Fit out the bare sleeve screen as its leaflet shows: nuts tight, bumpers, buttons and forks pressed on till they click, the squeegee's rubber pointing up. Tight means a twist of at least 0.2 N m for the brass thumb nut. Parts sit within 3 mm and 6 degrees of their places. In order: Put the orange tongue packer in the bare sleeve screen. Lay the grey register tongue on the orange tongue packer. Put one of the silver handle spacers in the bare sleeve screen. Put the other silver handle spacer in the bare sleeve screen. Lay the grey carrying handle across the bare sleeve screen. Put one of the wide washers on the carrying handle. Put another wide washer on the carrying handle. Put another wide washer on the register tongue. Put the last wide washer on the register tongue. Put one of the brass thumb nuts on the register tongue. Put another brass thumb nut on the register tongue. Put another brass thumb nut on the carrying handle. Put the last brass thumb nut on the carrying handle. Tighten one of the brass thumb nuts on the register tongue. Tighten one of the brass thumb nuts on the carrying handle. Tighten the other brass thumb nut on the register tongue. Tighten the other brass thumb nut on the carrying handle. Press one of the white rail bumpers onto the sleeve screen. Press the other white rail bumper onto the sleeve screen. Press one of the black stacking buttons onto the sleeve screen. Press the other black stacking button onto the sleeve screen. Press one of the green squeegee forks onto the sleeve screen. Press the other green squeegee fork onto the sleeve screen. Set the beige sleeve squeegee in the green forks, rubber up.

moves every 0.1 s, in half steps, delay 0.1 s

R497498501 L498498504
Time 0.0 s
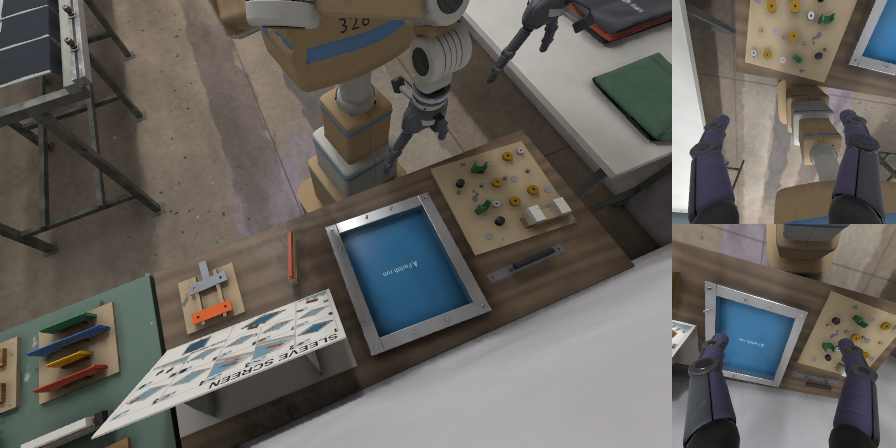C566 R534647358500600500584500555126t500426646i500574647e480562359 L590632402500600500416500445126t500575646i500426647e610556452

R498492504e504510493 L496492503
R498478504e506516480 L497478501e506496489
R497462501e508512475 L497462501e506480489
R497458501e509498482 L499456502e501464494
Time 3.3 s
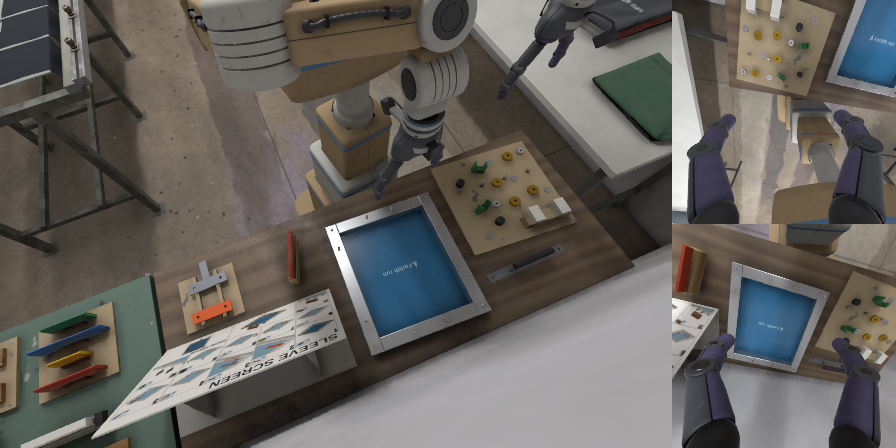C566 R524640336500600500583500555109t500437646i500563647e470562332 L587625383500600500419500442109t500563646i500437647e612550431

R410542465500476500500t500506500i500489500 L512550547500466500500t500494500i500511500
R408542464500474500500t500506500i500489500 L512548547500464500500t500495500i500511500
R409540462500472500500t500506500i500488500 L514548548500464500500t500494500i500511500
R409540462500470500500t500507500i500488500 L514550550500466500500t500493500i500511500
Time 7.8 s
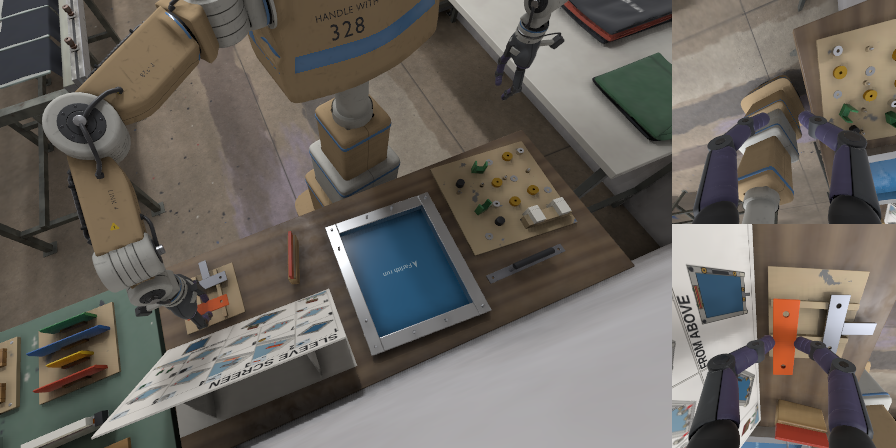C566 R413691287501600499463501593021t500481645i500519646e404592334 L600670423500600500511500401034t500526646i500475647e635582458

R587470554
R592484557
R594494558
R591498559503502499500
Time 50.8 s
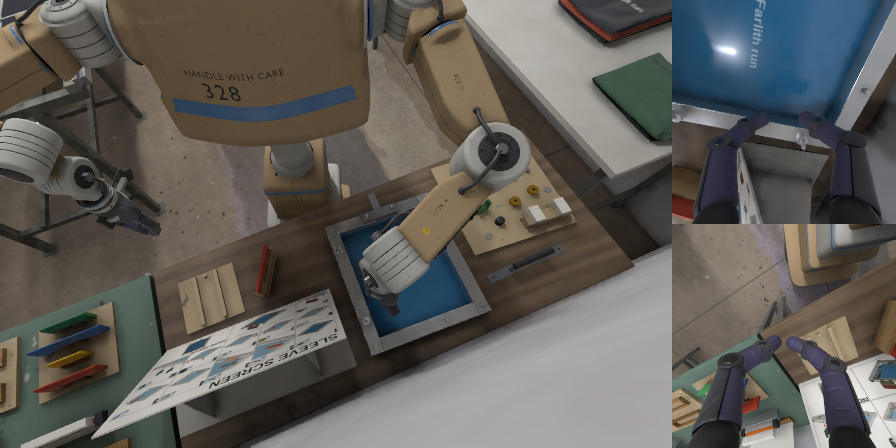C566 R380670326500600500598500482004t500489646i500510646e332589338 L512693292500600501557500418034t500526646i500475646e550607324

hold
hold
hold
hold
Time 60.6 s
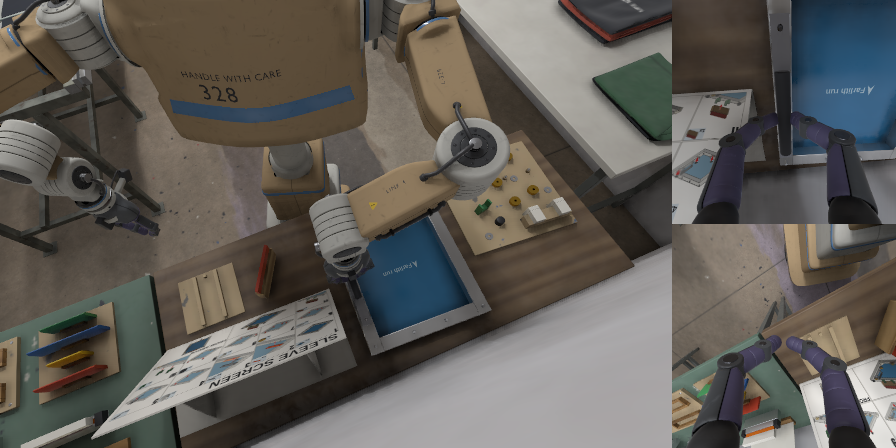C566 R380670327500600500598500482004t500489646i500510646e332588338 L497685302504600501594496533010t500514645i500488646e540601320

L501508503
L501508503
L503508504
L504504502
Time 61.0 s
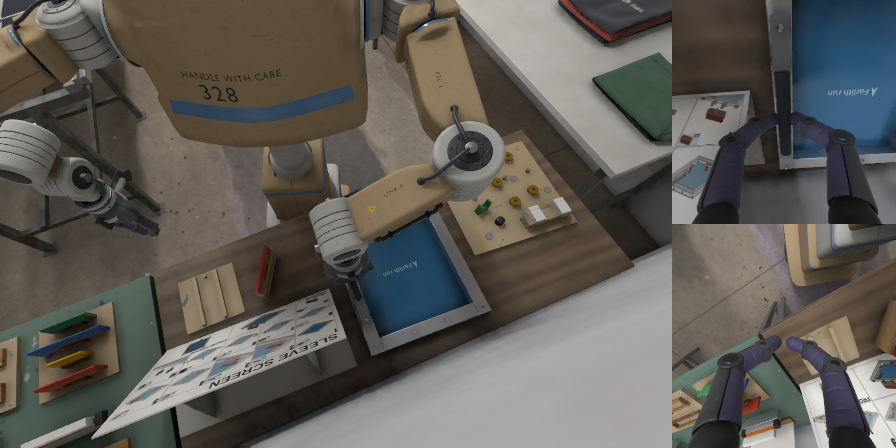C566 R380670327500600500598500482004t500489646i500510646e332588338 L497688302504600501594496533010t500514645i500488646e540602320

L501500503
hold
hold
L503500504t500483492i500526487
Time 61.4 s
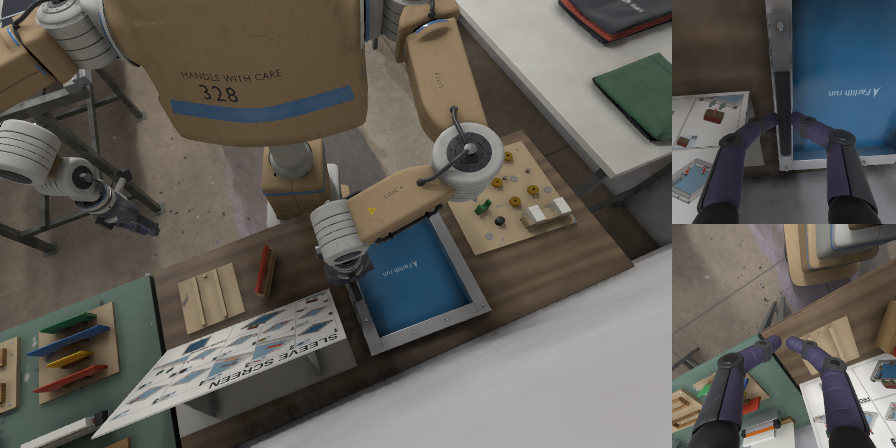C566 R380670327500600500598500482004t500489646i500510646e332588338 L497688301504600500594496533010t500514645i500488646e540602320

Lt500493497i500511495
L501498503t500501500i500499500
L501496503t500503500i500497500
Lt500504500i500495500
L503490504t500509500i500490500
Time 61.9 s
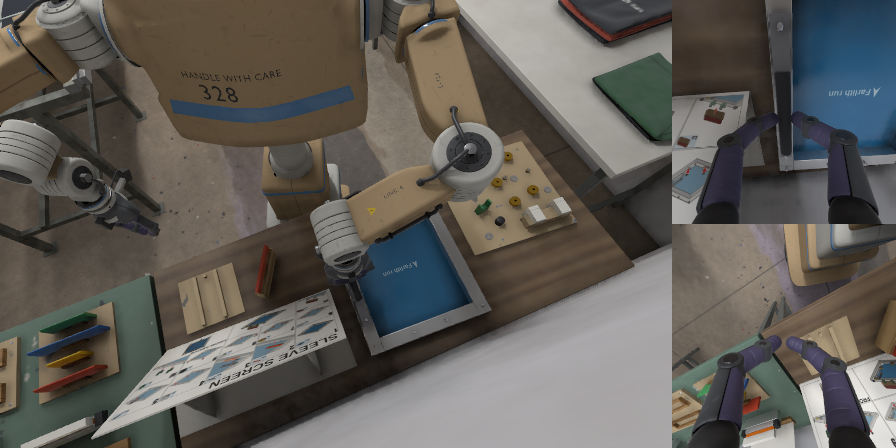C566 R380670327500600500598500482004t500489646i500510646e332588338 L497688301504600501594496533016t500517646i500485646e540602320

L503482504500500504500t500509500
L503478504499500506500t500505500
L504482502500500504500
L503490504
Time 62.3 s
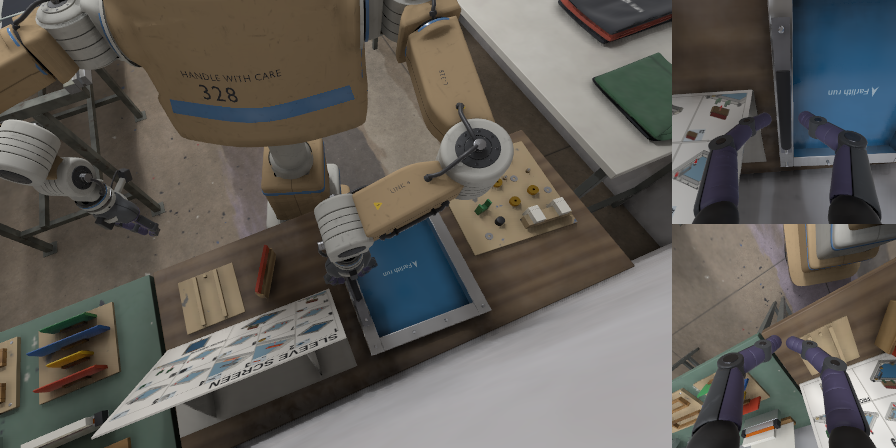C566 R380670327500600500598500482004t500489646i500510646e332588338 L497685302501600500595499533032t500525646i500477646e543601320

L501494503499500502500
hold
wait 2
Lt500505502i500495502
Lt500520505i500480504
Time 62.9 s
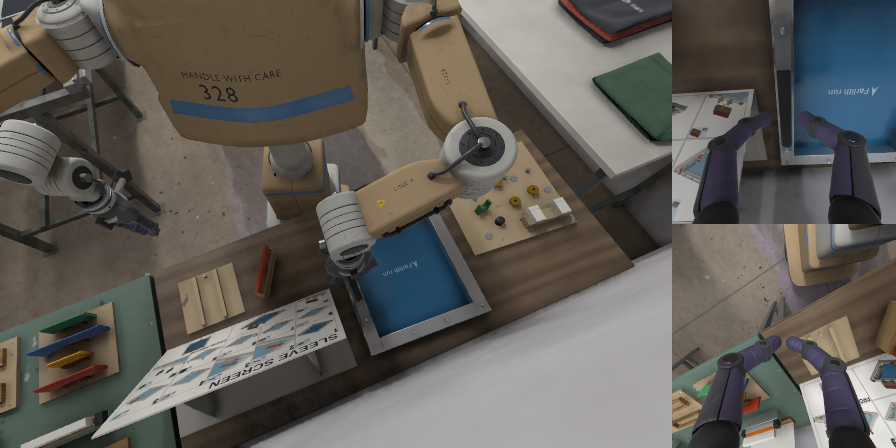C566 R380670327500600500598500482004t500489646i500510646e332588338 L497684302500600500595500533032t500525646i500476646e543601320

Lt500533504i500463503
Lt500544499i500457499
L504498502t500531496i500466496
Lt500518496i500481496
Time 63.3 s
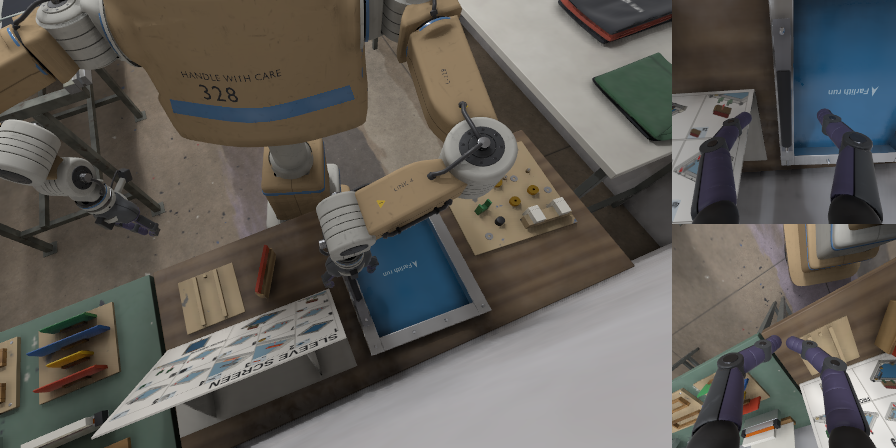C566 R380670327500600500598500482004t500489646i500510646e332588338 L497684302500600500595500533095t500556650i500445651e543601320

Lt500506498
hold
Lt500498500i500503500
L503490504t500488500i500512500
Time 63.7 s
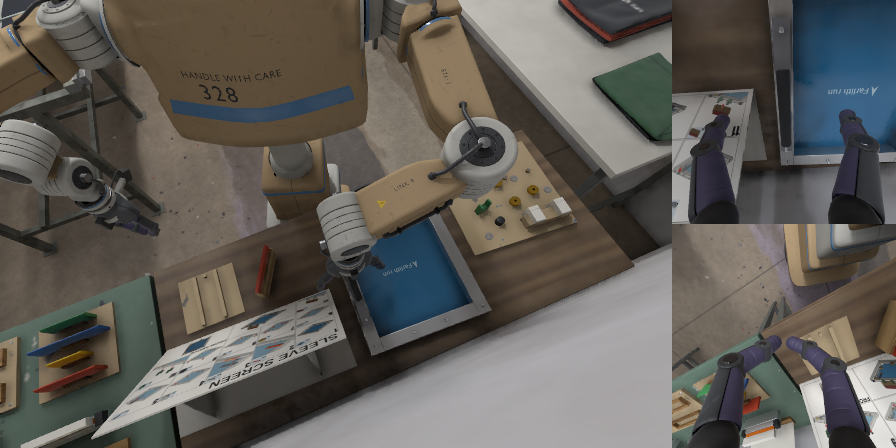C566 R380670327500600500598500482004t500489646i500510646e332588338 L497684301500600500595500533126t500575646i500426647e543601320

L507480504
L527478509500502500500t500490499i500510499
L551480520500504500500t500493499i500510499
L572486526500506500500t500494500i500511500
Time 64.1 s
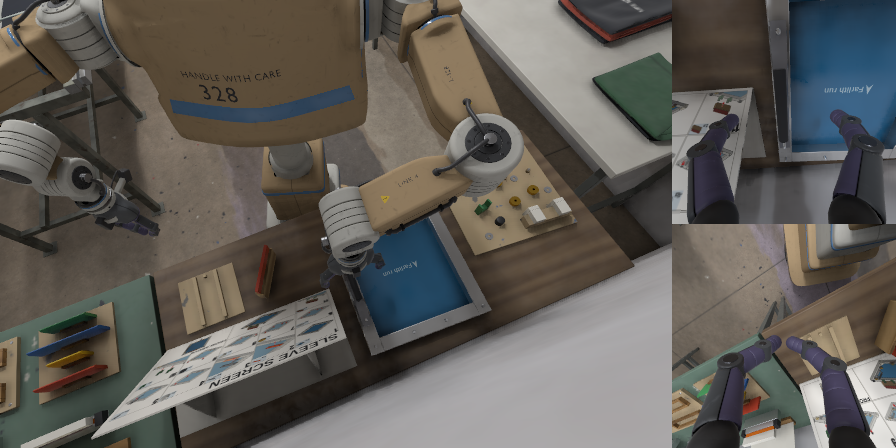C566 R380670326500600500598500482004t500489646i500510646e332588338 L501681303500600500595500532106t500562646i500439647e549598322

L581492531500508500500t500494500i500512500
L586494534502508501500t500494500i500513499
L586496534502510501500t500493500i500512495
L589498533501512498500t500493500i500512490
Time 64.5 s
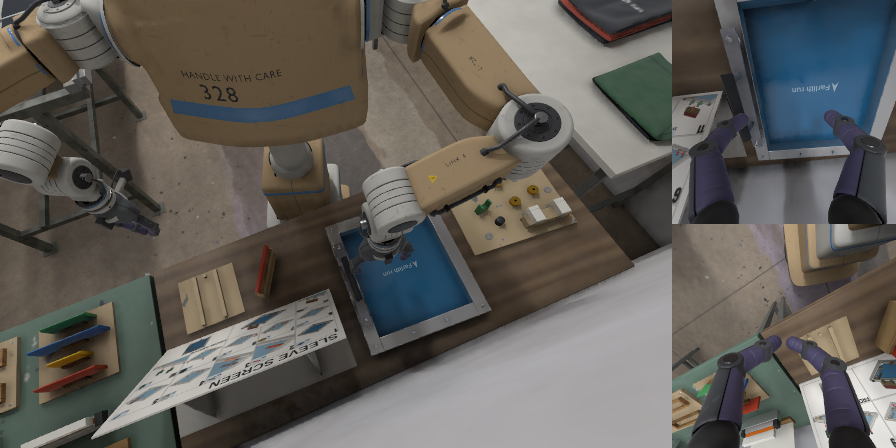C566 R380670327500600500598500482004t500489646i500510646e332588338 L519680309500600500597500526084t500554646i500454646e567597330

L587498532501512498500t500492500i500513485
L587498532500512500500t500492497i500511488
L587498532500512500500t500492494i500510493
L587496532501512498500t500492491i500503498
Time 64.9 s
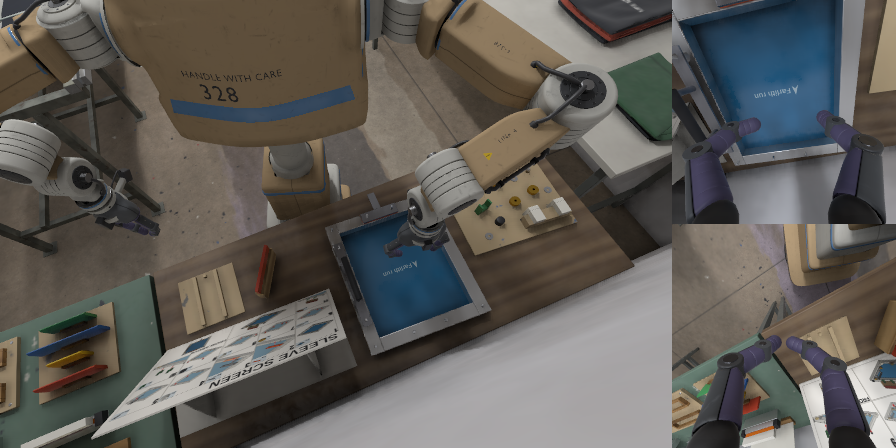C566 R380670327500600500598500482004t500489646i500510646e332588338 L538680315500600499599500517058t500544645i500470632e582597344

L586496534503512499500t500489488i500505500
L584498533502512501500t500489489i500504500
L585498531500512500500t500491493
L587498532498512499500t500493497
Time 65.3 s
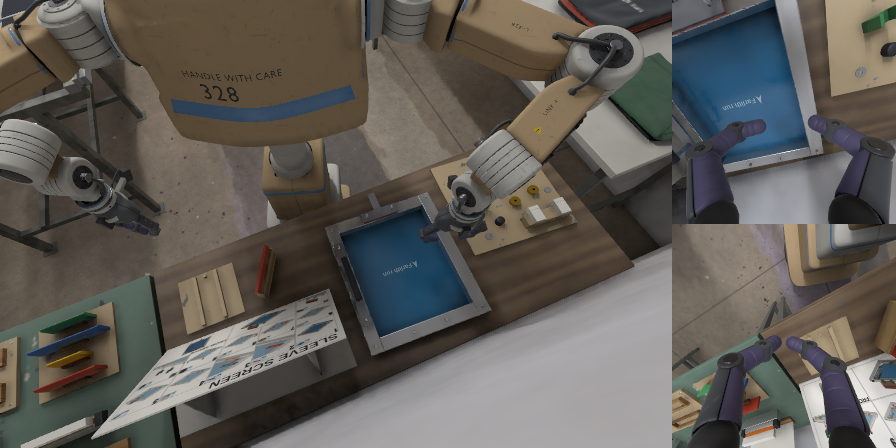C566 R380670327500600500598500482004t500489646i500510646e332588338 L557680322499600500600501508040t500531632i500475631e592595360

L585500531500512500500t500496500
L585506531501510498500t500504503i500505498
L581514531501510498500t500498500i500500499
L569528527498510499500i500499500
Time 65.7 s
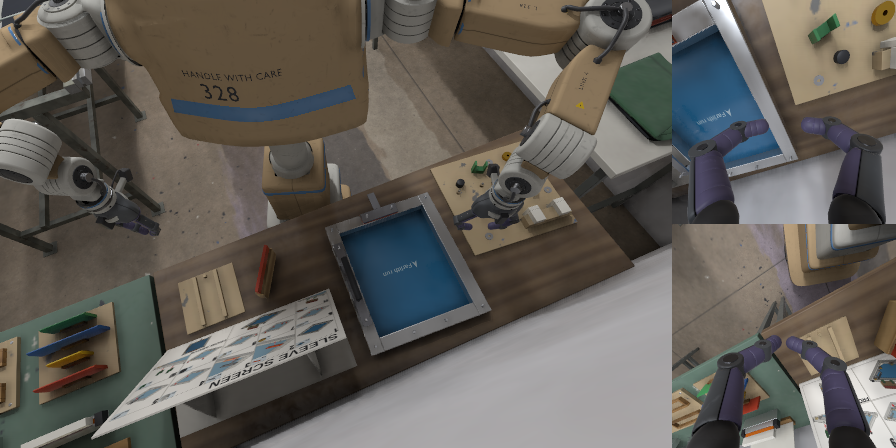C566 R380670327500600500598500482004t500489646i500510646e332588338 L575681328500600500600500499035t500529632i500478630e597594374

L559542522498508499500i500498501
L541558517t500498499
L523570512501504498500
L509570505
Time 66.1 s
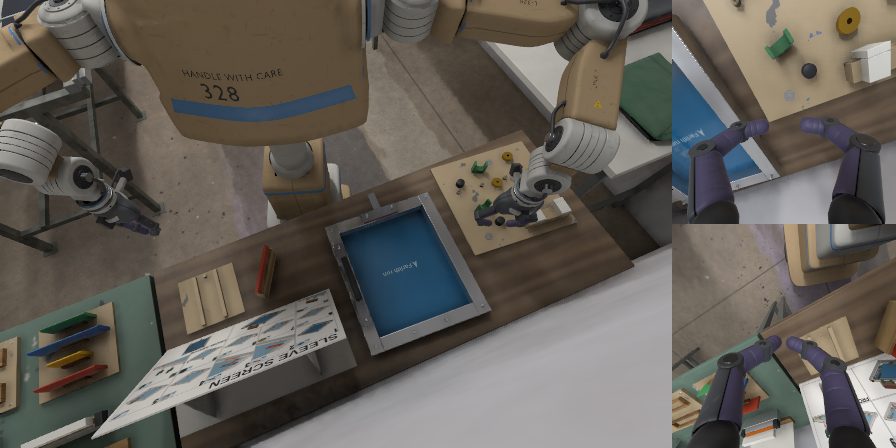C566 R380670327500600500598500482004t500489646i500510646e332588338 L587692332499600500600501495032t500525630i500476631e598596376

L501560503
L498542504
L496524503
L496510503
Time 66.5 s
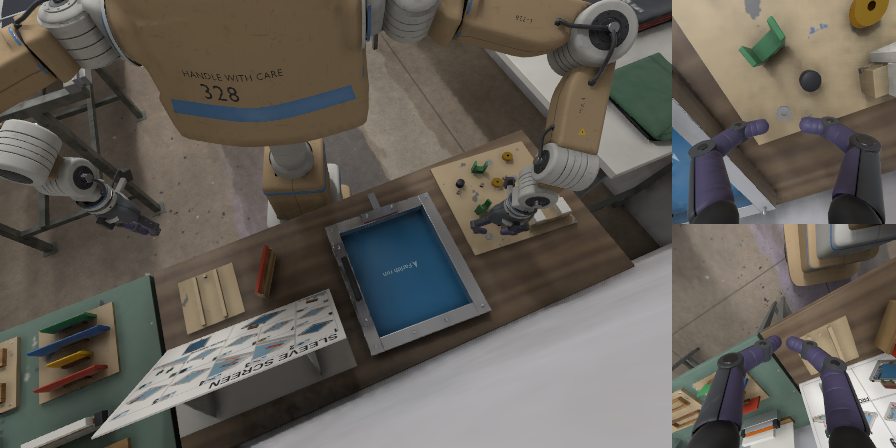C566 R380670326500600500598500482004t500489646i500510646e332588338 L588704333500600501600500493032t500525630i500476631e597599374

L499502502498500499500
L499498502
hold
hold
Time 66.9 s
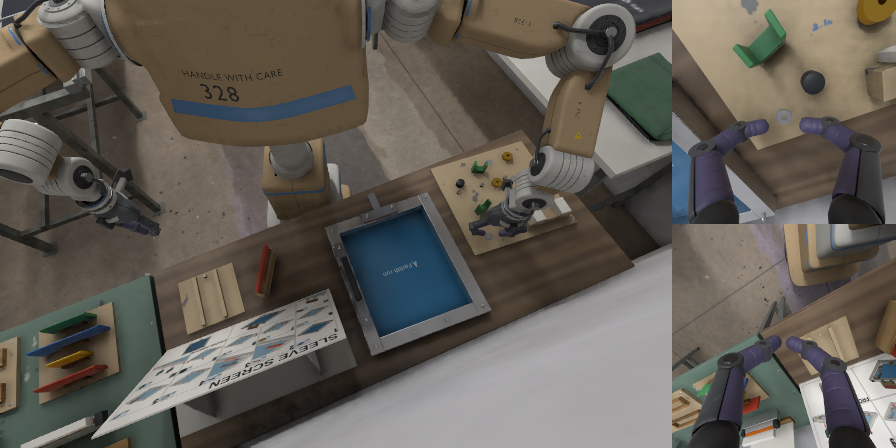C566 R380670327500600500598500482004t500489646i500510646e332588338 L588705333500600500600500493032t500525630i500476631e596600373

Lt500497500i500504500
L497506501t500495500i500505500
L497516501i500505500
L497518501t500497500i500505500
L497514501t500498500i500505500
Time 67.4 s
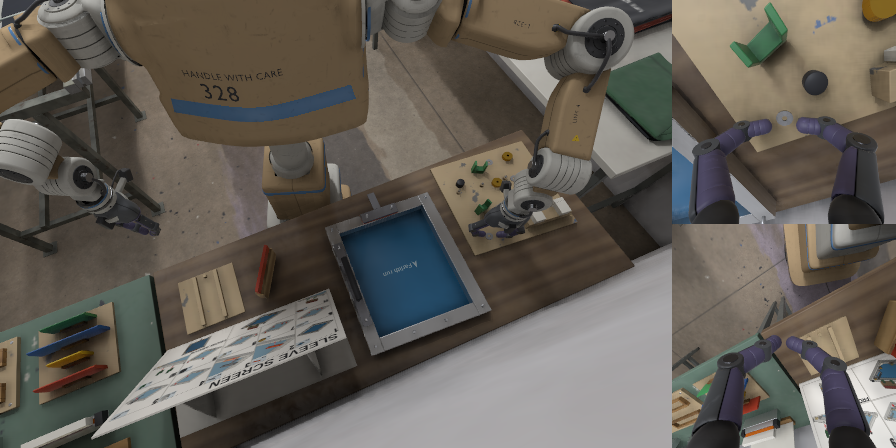C566 R380670327500600500598500482004t500489646i500510646e332588338 L587708333500600500600500493023t500520630i500481631e596602372

L497506501497500501500t500498500i500505500
Lt500498500i500505500
L499502502500500500500t500497501i500504501
Lt500497501i500504501
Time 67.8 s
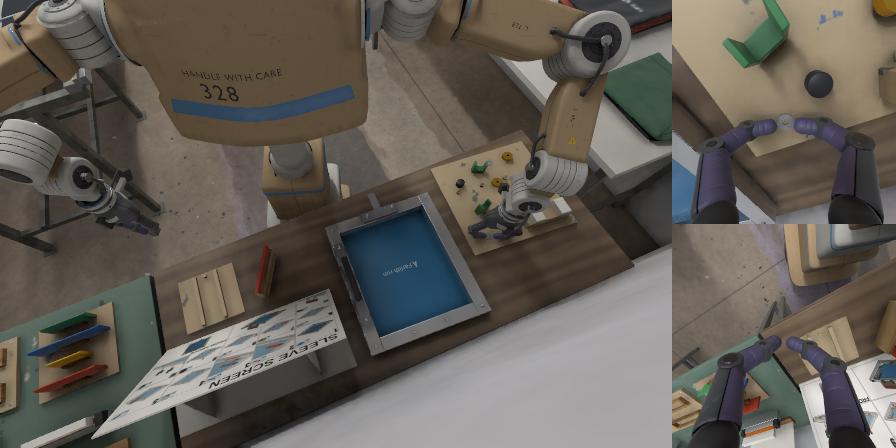C566 R380670327500600500598500482004t500489646i500510646e332588338 L587709332500600499600500493015t500518629i500486630e596602372

Lt500501501i500499501
L498504504t500500499i500503499
Lt500498498i500506497
Lt500496498i500507496
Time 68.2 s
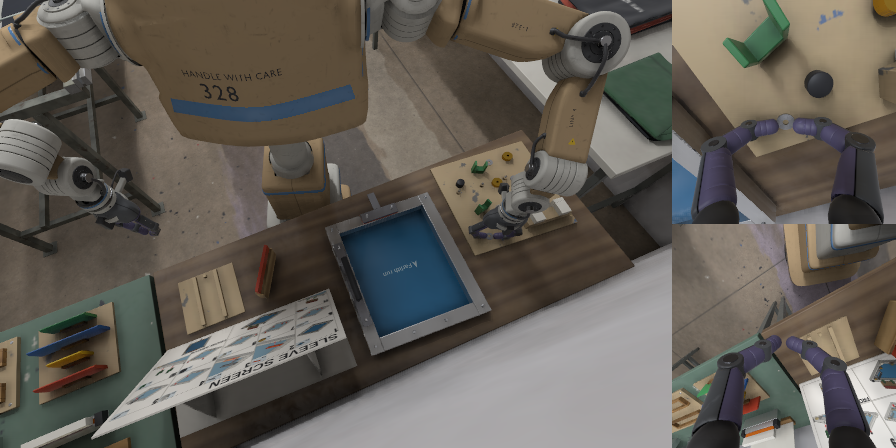C566 R380670327500600500598500482004t500489646i500510646e332588338 L587709332500600500600500493014t500518629i500487630e596602372

Li500507497
L499500502t500495499i500508497
L499484502
L499462502
L496438500
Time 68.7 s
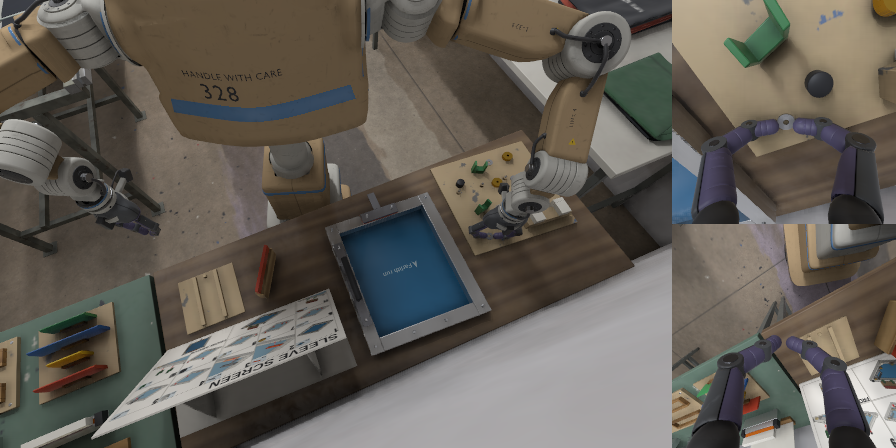C566 R380670326500600500598500482004t500489646i500510646e332588338 L587707332500600500600500493014t500518630i500487630e596600373

L487424495t500494497i500509496
L466426482
L445438467500502500500
L426460452
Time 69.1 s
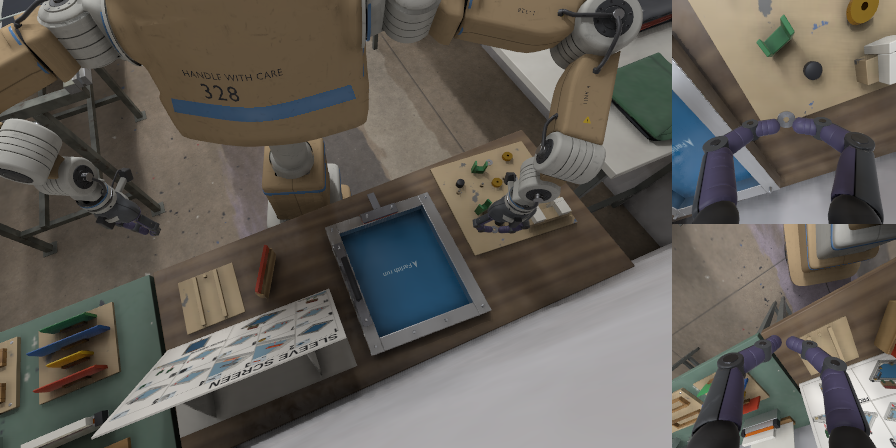C566 R380670327500600500598500482004t500489646i500510646e332588338 L582693329500600499600500493013t500517630i500488630e597597373

L415478447502502501500
L410488444503504499500
L406494442
L408496443500504500500
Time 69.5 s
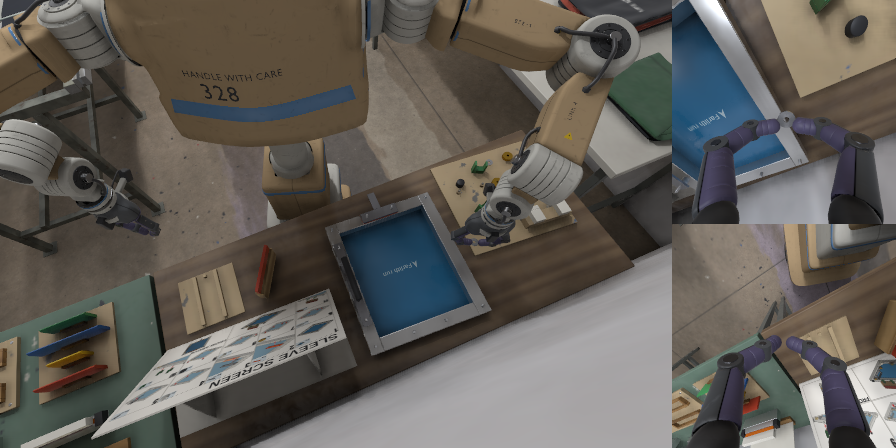C566 R380670326500600500598500482004t500489646i500510646e332588338 L565689317500600500600500491013t500517630i500488630e590600356

L405496444
L407498445500504500500
L406498442500504500500
L410496444
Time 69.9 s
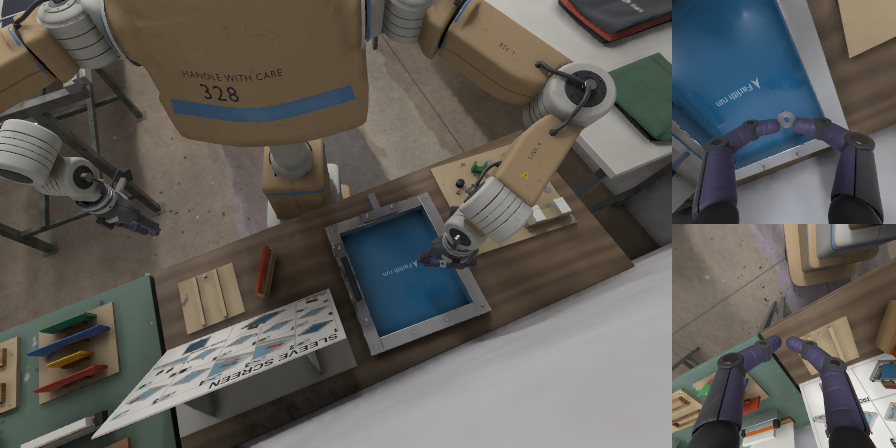C566 R380670327500600500598500482004t500489646i500510646e332588338 L547689306500600500599500489013t500517630i500488630e580603343

L410496444499504502500
L406498442
L408498443498504499500
L410500444
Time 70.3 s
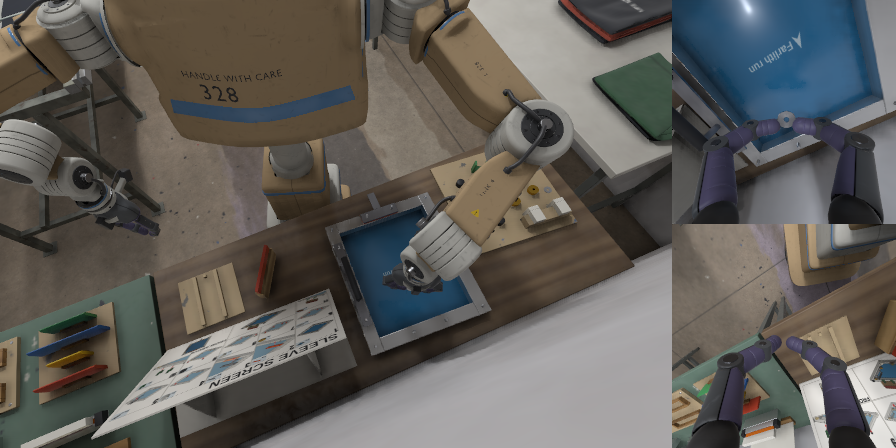C566 R380670327500600500598500482004t500489646i500510646e332588338 L524689292500600501599500486013t500517630i500488630e556604326

L413504446
L429512459497502501500
L450518470
L474524484
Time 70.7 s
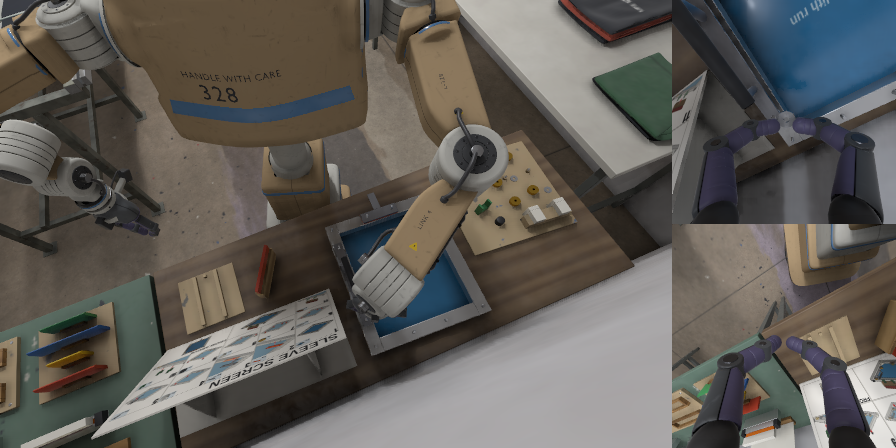C566 R380670326500600500598500482004t500489646i500510646e332588338 L508690281500600501599500485013t500517630i500488630e539604320

L493524496
L501516503
L503504504
hold
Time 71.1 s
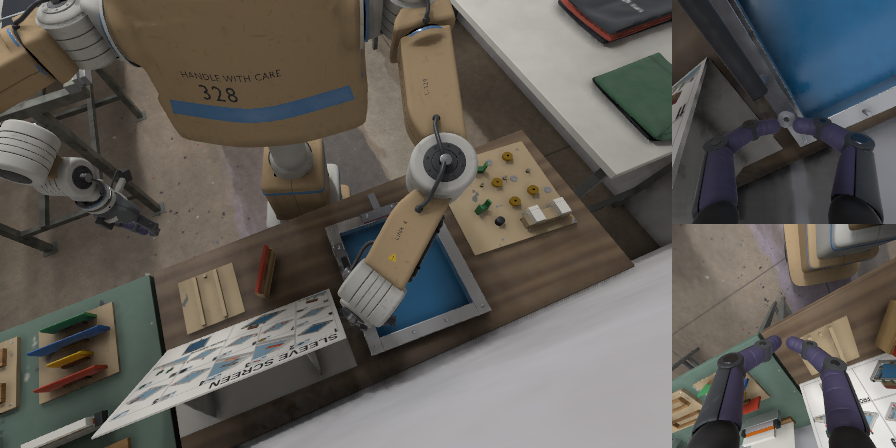C566 R380670327500600500598500482004t500489646i500510646e332588338 L505696279500600500599500484013t500517630i500488630e533607320

L503496504500500500500
hold
L503498504
hold
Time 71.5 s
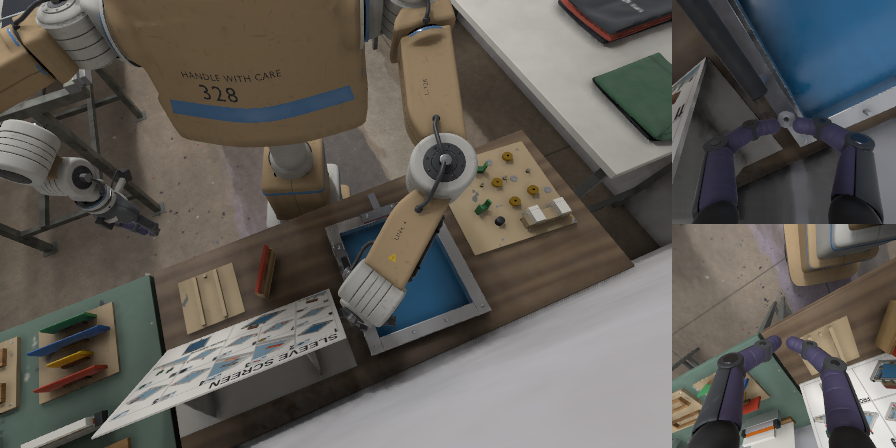C566 R380670327500600500598500482004t500489646i500510646e332588338 L505696279500600500599500484013t500517630i500488630e532607320

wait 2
L501500503
L500504500
L502506501
L504508502
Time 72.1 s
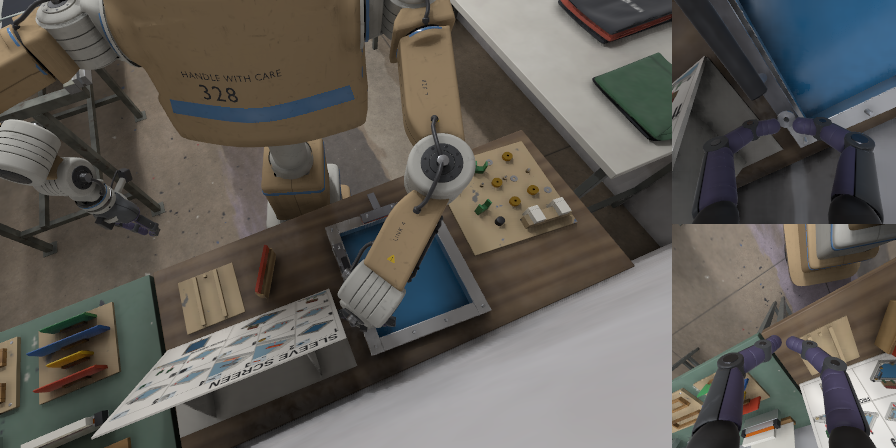C566 R380670327500600500598500482004t500489646i500510646e332588338 L505697278500600500599500484013t500517630i500488630e531607320

L503508504
L500508504
L502508505
L502510505
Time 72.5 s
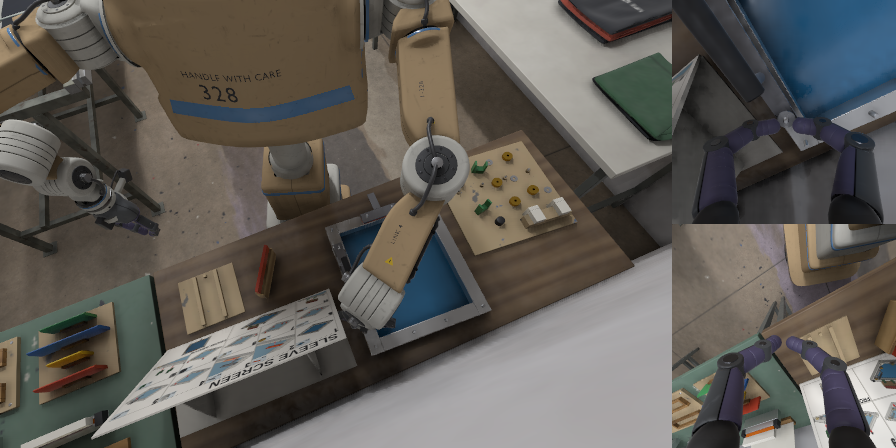C566 R380670327500600500598500482004t500489646i500510646e332588338 L504699278500600500599500484013t500517630i500488630e530609320

L503508504
hold
hold
Lt500495498i500507496
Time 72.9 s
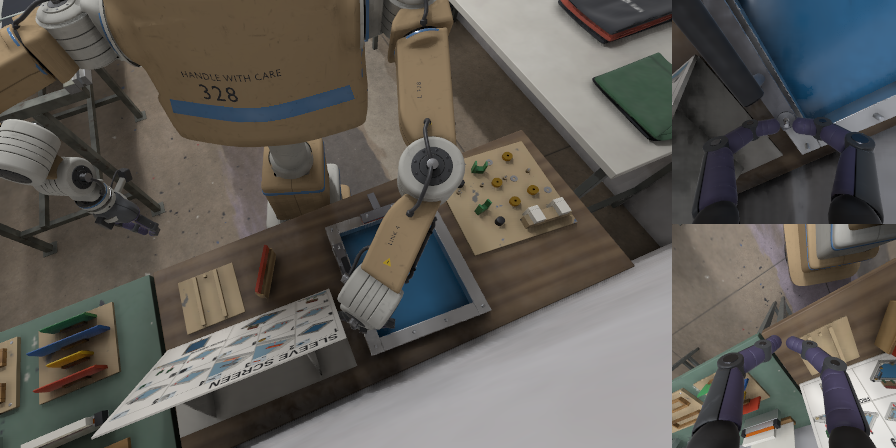C566 R380670327500600500598500482004t500489646i500510646e332588338 L505700278500600500599500484013t500517630i500488630e529609320

L503500504t500498499i500504498
L503498504t500501500i500499500
L503496504t500503500i500497500
L503494504t500505500i500495500
L502480505t500510500i500489500
L502460505t500505500
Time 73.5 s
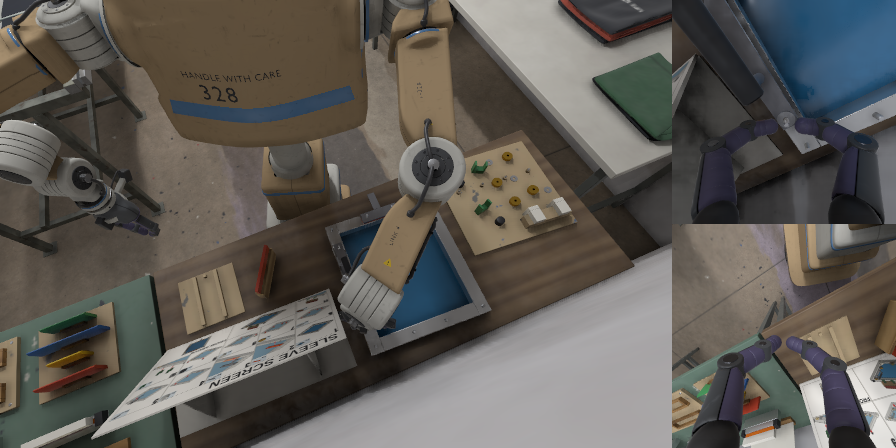C566 R380670326500600500598500482004t500489646i500510646e332588338 L505700278500600500599500484020t500521630i500485630e529609320

L514446512
L531442523500502500500
L554452539502506501500
L575466555502508501500
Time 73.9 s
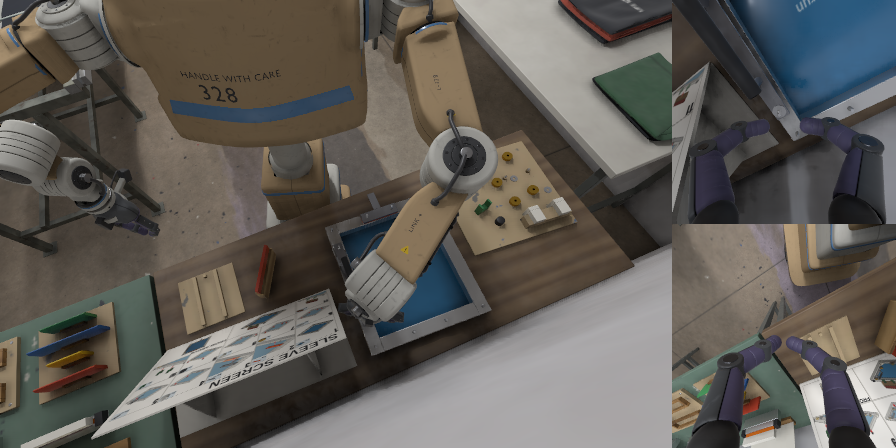C566 R380670327500600500598500482004t500489646i500510646e332588338 L511688282500600499598500482032t500525630i500477630e543604321

L588482561502510501500i500499500
L593492564502512501500
L590496565502512501500
L592498566503512499500
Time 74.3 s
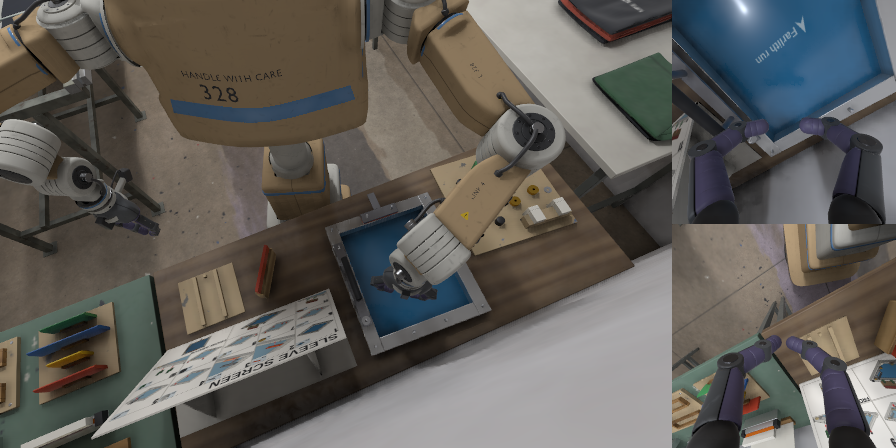C566 R380670327500600500598500482004t500489646i500510646e332588338 L530685295500600499597500474032t500525630i500476630e566604331

L589500562503514499500
L590500565502514501500
L588498564500514500500
L591496563500516500500
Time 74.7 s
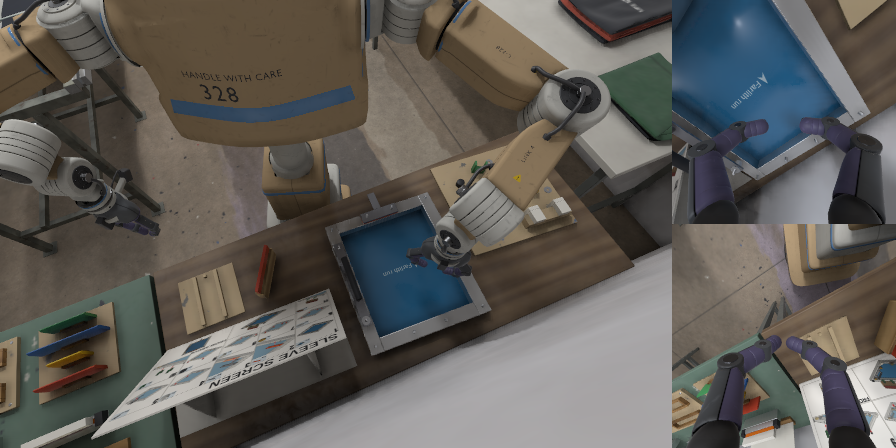C566 R380670327500600500598500482004t500489646i500510646e332588338 L549686309500600499593500464033t500525630i500476630e583602346

L589498562502516501500
L588498561503516499500
L588498561501516498500
L588498561500516500500
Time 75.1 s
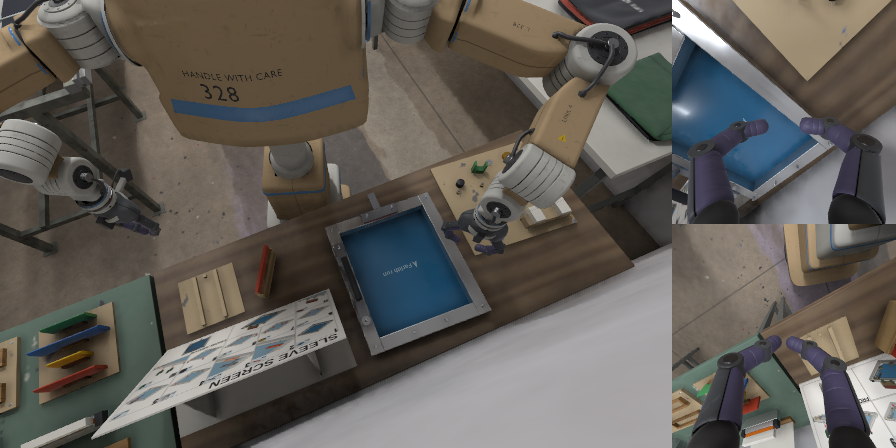C566 R380670327500600500598500482004t500489646i500510646e332588338 L569686322500600500588500453033t500525630i500476630e594599365

L588496564500516500500
L588496564500516500500
L589498562500516500500
L589498562500516500500
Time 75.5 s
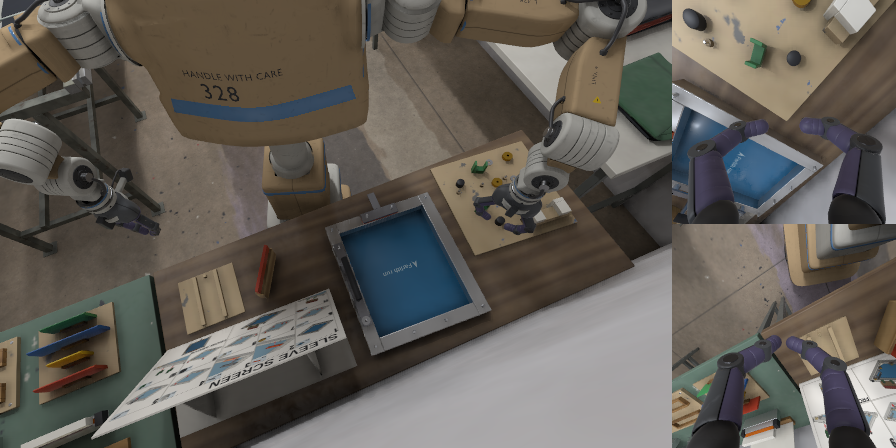C566 R380670327500600500598500482004t500489646i500510646e332588338 L589686335499600500582501443033t500525630i500476630e599593382

L588496561501516498500
L587496563499514497500
L587498563498514499500
L588498564500514500500
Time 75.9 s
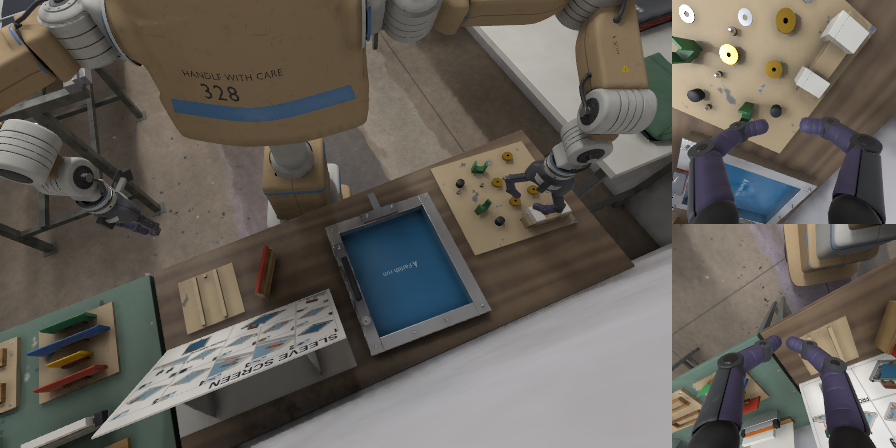C566 R380670327500600500598500482004t500489646i500510646e332588338 L608686348499600500575500434033t500525630i500476630e599588394

L589502562501512498500
L588508561499510497500
L577524556498510499500
L565542548498508499500
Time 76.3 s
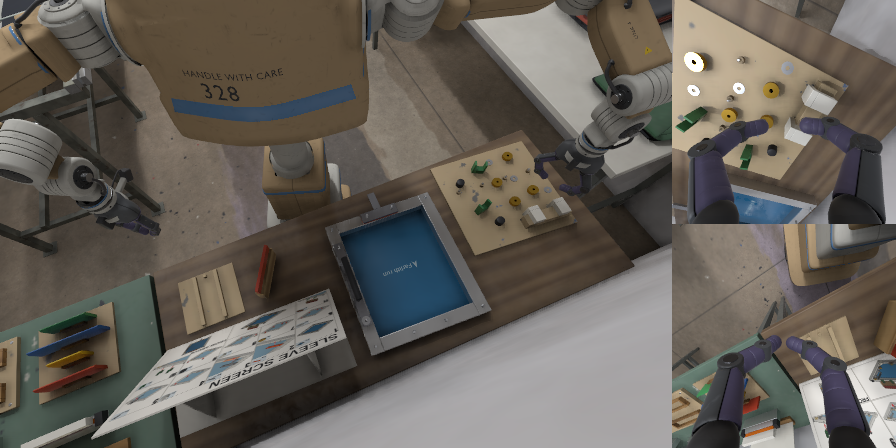C566 R380670327500600500598500482004t500489646i500510646e332588338 L627689361499600500569501428033t500525630i500476630e599588396

L544558532501506498500
L519568516
L502560505499502497500
L497538501
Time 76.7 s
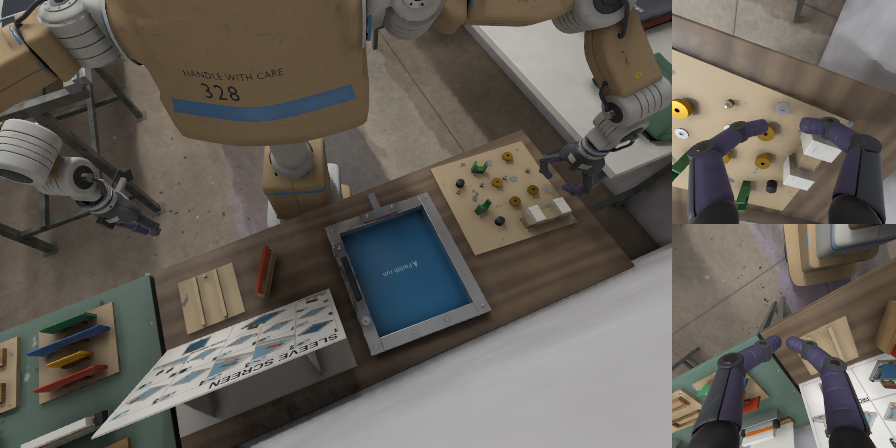C566 R381670326500600500598500482004t500489646i500510646e332589338 L634703365499600500567501425033t500525630i500476630e599594389

L497518501
hold
L496498503
hold
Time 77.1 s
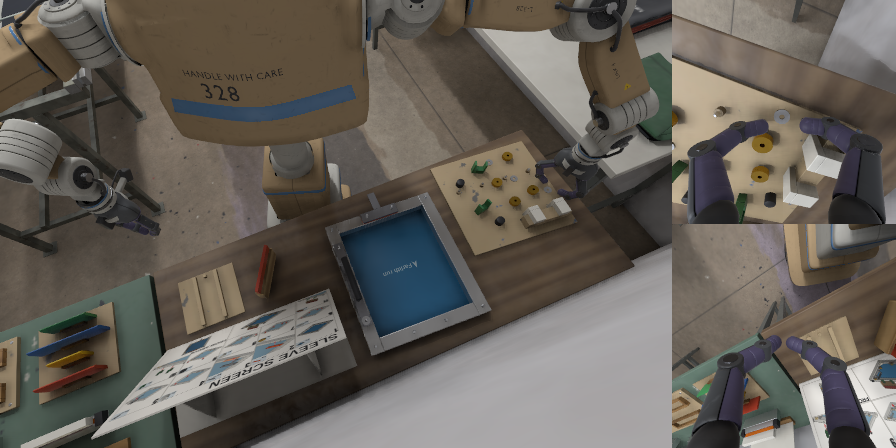C566 R380670327500600500598500482004t500489646i500510646e332588338 L634705365500600500567500425033t500525630i500476630e599596388

hold
Lt500497500i500502500
L496506503t500495500i500505500
L494516503501498498500
L494518503t500497500i500505500
